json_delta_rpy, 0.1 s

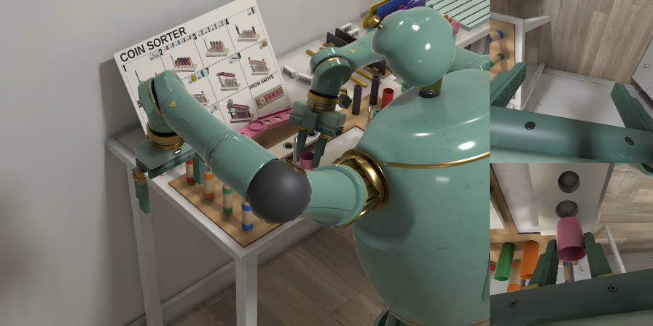R 371 81 87, -13 40 -91, -95 -30 1, 33. L 327 467 248, 0 0 -100, 0 100 0, 110. Base. Camera -605 1068 1241, 59 -49 -64, -64 -77 0

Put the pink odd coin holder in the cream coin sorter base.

{"right": {"position": {"x": -0.3, "y": 0.6, "z": -8.5}, "rotation": {"roll": 0.1, "pitch": -0.1, "yaw": 0.0}, "grip": 0.27}}
